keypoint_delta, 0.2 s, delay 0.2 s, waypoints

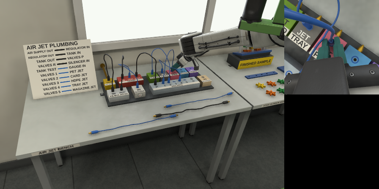R 219 684 1280, -54 78 32, 46 -4 89, 13. Base. Camera 755, 1 57 82, 100 -2 0

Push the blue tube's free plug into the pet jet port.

R499501500508501511496503489 B500500500
